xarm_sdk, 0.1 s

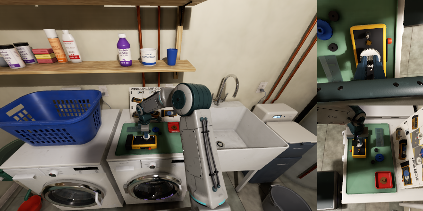R 557 177 100, 0 0 -100, -100 5 0, 12. Base. Camera 11 142 715, 82 -7 -57, -9 -100 0
arm.set_servo_cartesian([557.3, 177.1, 100.3, -180.0, 0.1, -92.7])
arm.set_gripper_position(94)
base.move(0.0, 0.0, 0.0)

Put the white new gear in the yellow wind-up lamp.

arm.set_servo_cartesian([557.5, 177.3, 94.1, -179.9, 0.1, -92.7])
arm.set_gripper_position(1)
